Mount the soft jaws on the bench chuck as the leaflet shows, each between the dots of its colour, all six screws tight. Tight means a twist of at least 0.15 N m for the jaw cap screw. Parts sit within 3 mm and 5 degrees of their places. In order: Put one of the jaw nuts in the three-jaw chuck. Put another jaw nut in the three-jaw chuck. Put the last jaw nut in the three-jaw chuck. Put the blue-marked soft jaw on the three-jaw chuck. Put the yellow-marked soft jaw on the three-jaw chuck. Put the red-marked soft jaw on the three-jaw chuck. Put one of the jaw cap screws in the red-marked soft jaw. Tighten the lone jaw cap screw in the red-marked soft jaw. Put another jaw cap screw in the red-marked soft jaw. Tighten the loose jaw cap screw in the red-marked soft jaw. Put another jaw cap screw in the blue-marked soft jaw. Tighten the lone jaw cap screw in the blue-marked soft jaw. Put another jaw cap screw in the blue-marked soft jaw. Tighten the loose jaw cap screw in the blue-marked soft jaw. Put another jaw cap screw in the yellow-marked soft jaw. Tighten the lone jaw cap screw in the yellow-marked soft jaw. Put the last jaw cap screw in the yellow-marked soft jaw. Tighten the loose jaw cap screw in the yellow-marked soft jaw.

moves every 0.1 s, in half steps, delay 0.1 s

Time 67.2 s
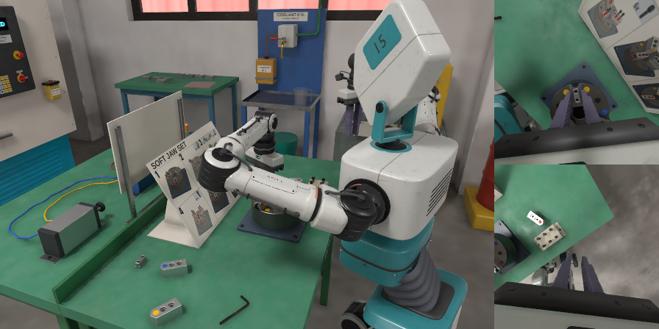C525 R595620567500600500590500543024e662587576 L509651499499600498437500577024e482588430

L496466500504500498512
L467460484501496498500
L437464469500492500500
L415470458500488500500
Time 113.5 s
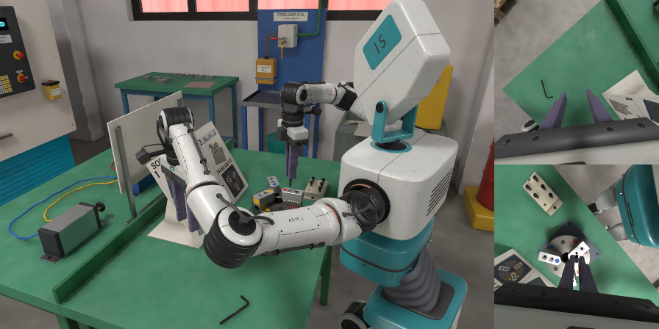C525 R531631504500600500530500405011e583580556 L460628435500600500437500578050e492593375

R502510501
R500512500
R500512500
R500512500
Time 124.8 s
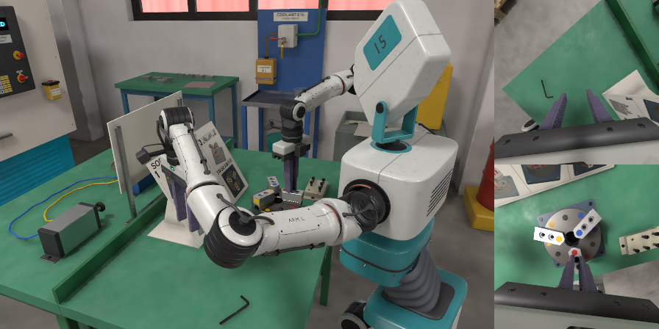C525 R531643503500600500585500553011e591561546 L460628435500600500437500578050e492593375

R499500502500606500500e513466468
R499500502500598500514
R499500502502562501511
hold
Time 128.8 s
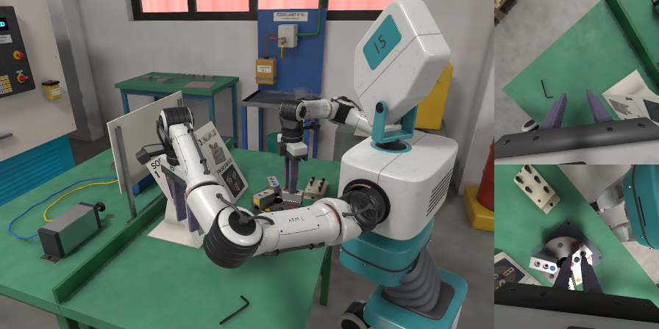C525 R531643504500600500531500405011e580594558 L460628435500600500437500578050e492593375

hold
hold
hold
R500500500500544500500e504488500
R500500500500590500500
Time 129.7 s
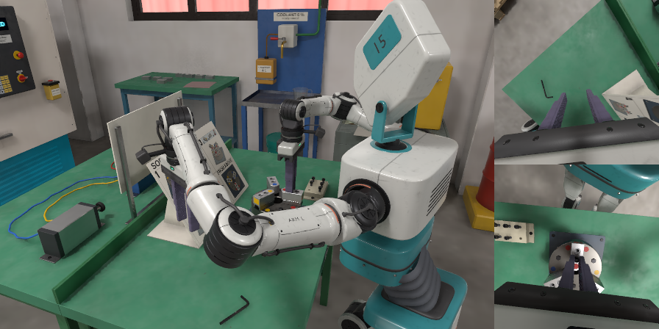C525 R531643504500600500450500413011e581590558 L460628435500600500437500578050e492593375

R500500500500606500500
R500500500500606500500e508474495
R500500500500606500500
R500500500500606500500
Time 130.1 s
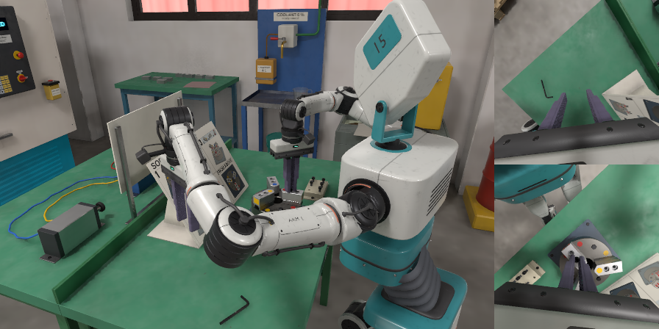C525 R531643504500600500403500476011e583585558 L460628435500600500437500578050e492593375

R500500500500606500500e508474491
R498500499500608500500
R498500499500608500500
R498500499500606500500e509470489
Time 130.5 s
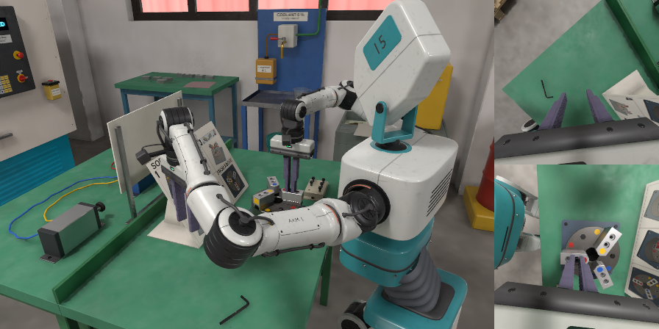C525 R531643504500600500416500554011e585579557 L460628435500600500437500578050e492594375

R498500499500606500500
R498500499500606500500
R498500499500606500500e509470487
R498500499500606500500
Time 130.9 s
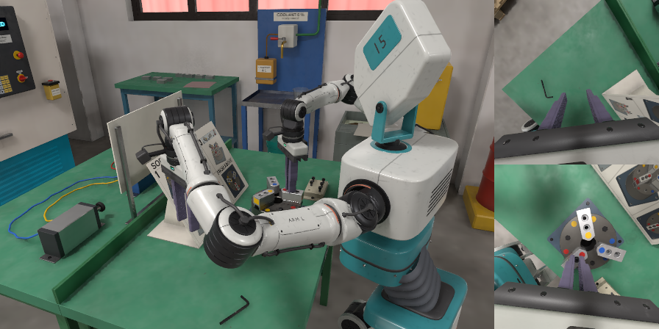C525 R531643504500600500480500598011e587574555 L460628435500600500437500578050e492594375

R498500499500606500500e512468481
R498500499500606500500
R500500500500606500500e511466479
R500500500500606500500
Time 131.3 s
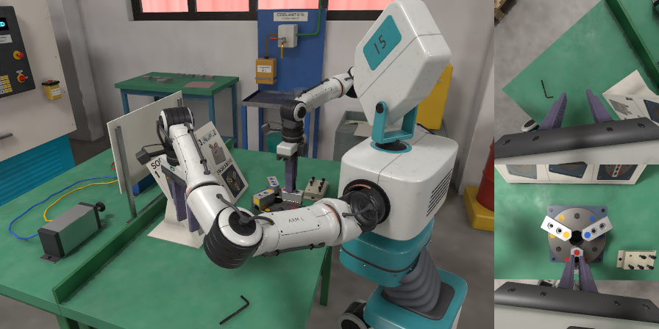C525 R531643504500600500557500582011e589567551 L460628435500600500437500578050e492594375

R500500500500606500500e512466474
R500500500500606500500
R500500500500606500500
R500500500500598500514e510470466
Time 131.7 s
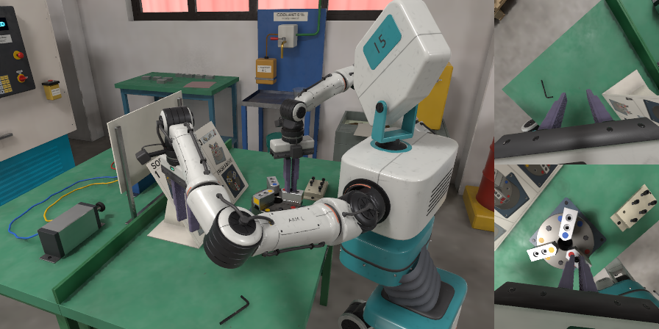C525 R531643503500600500599500516011e592559546 L460628435500600500437500578050e492593375

R500500500501562498511
hold
hold
R499500502502492501500
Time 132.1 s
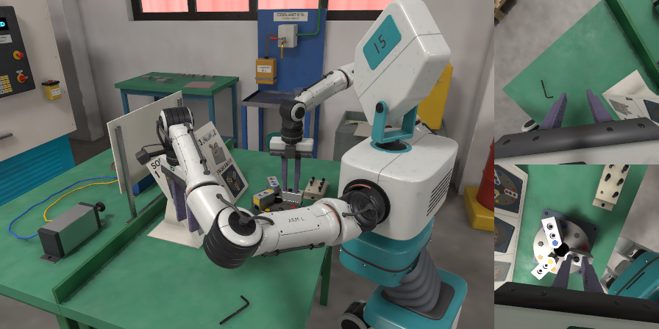C525 R531643504500600500598499479025e593555541 L460628435500600500437500578050e492593375

R500500500500454500500
R500500500500412500500e491526530
R499500502499394502500
R500500500500390500500e491532530
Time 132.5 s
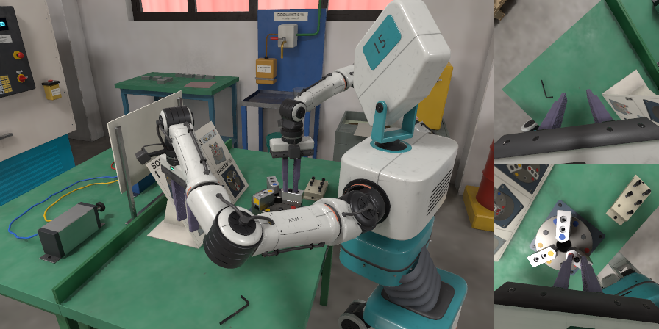C525 R531643504500600500595500533022e591560546 L460628435500600500437500578050e492593375

R500500500500390500500
R500500500500390500500e488532523
R500500500500390500500
R500500500500390500500
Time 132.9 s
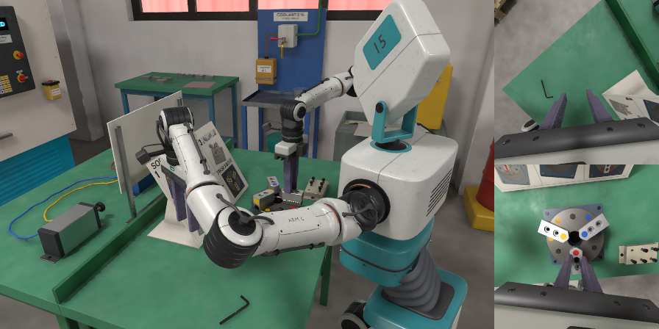C525 R531643504500600500539500592022e589568552 L460628435500600500437500578050e492593375

R500500500500390500500e489530514
R500500500500390500500
R500500500502390501500
R500502500500390500500e491526511
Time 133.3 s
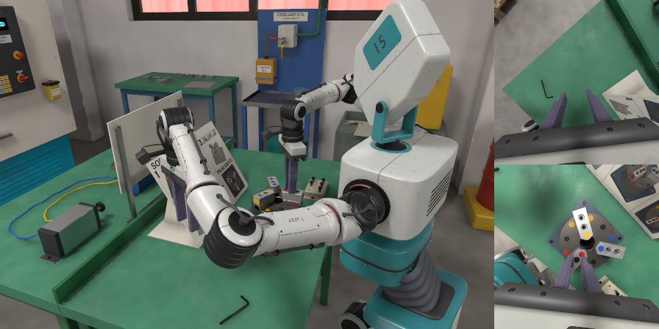C525 R531643504500600500468500595022e587573554 L460628435500600500437500578050e492594375

R500502500500390500500
R500500500500390500500
R500500500500390500500e490526508
R500500500500390500500
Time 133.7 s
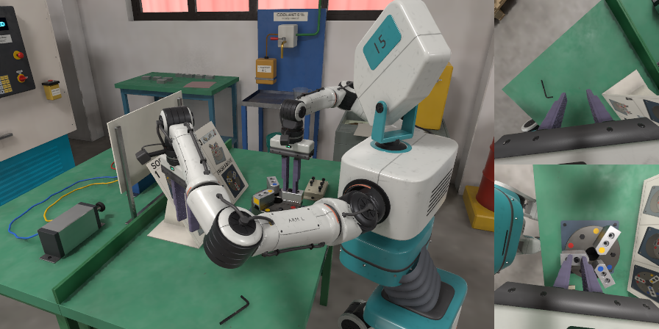C525 R531643504500600500405500530022e584581557 L460628435500600500437500578050e492593375

R500500500502390501500
R500502500502390501500e493520503
R500500500500390500500
R500500500500390500500
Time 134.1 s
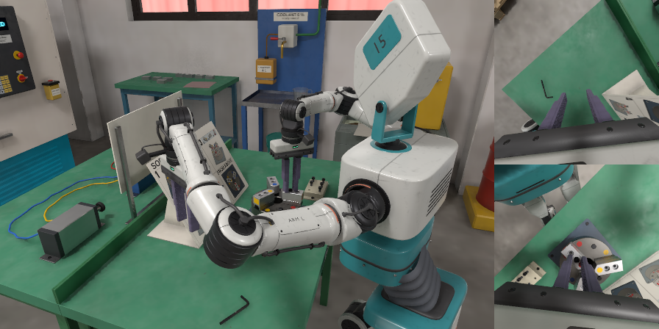C525 R531643504500600500409500459022e583585558 L460628435500600500437500578050e492593375

R500500500500390500500e493522503
R500500500500390500500
R500500500500390500500
R498500499500394500500e494516501
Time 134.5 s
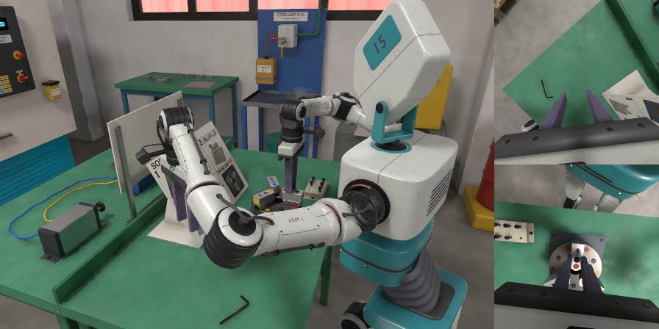C525 R531643504500600500469500405022e581590558 L460628435500600500437500578050e492594375

R500500500500410500500
R500500500500432500500
R500502500500462500500
R500500500
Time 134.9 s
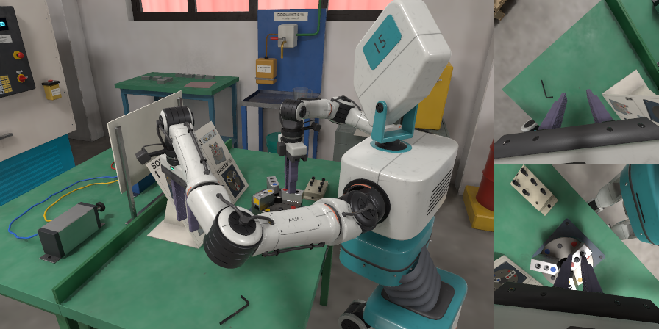C525 R531643504500600500529500404022e580593559 L460628435500600500437500578050e492593375

hold
R500500500500502500478
hold
R500500500500500500500
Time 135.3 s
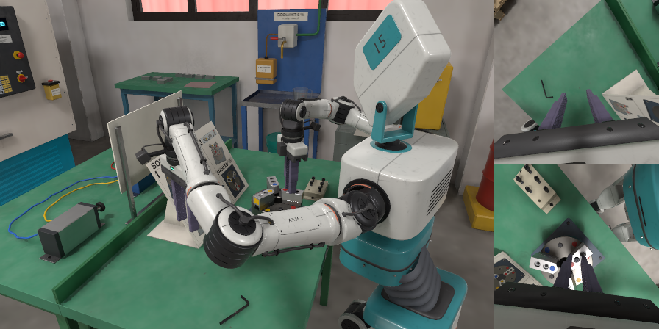C525 R531643504500600500530500405021e580594559 L460628435500600500437500578050e492593375

hold
hold
hold
R500500500500544500500e512468500
R500500500500590500500e515452498
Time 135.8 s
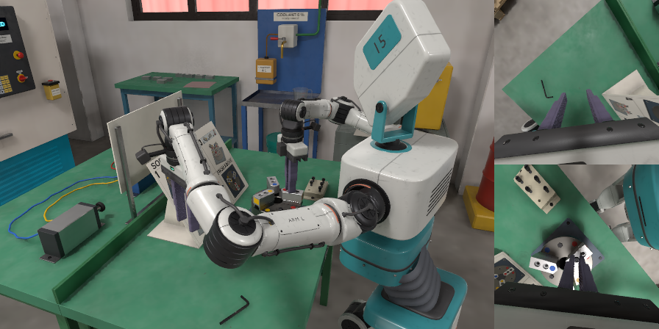C525 R531643504500600500527500404011e580594559 L460628435500600500437500578050e492593375

R500500500500606500500
R500500500500606500500e509474496
R500500500500606500500
R500500500500606500500
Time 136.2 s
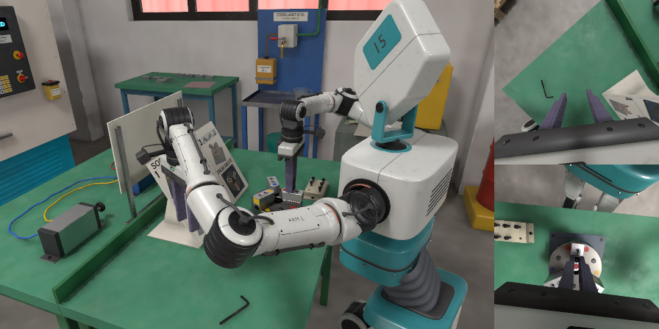C525 R531643504500600500450500413011e582586558 L460628435500600500437500578050e492593375

R500500500500606500500e509474494
R500500500500606500500
R500500500500606500500
R500500500500606500500
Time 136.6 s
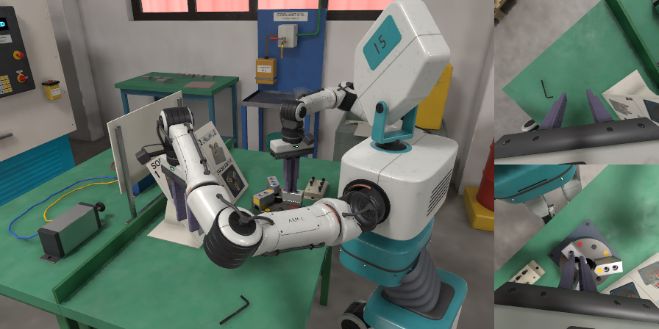C525 R531643504500600500401500485011e585580557 L460628435500600500437500578050e492594375

R500500500500608500500
R498500499500608500500
R498500499500606500500e508472488
R498500499500606500500
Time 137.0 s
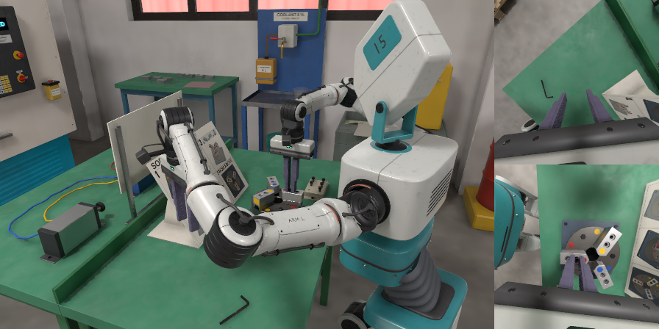C525 R531643504500600500415500553011e586577556 L460628435500600500437500578050e492594375

R498500499500606500500e510470488
R498500499500606500500
R498500499500606500500e511468483
R498500499500606500500
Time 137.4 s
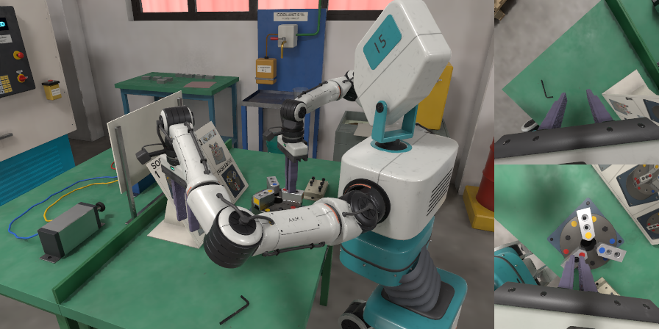C525 R532643504500600500490500599011e588568552 L460628435500600500437500578050e492593375

R498500499500606500500e511468479
R498500499500606500500
R500500500500606500500e513466473
R500500500500608500500
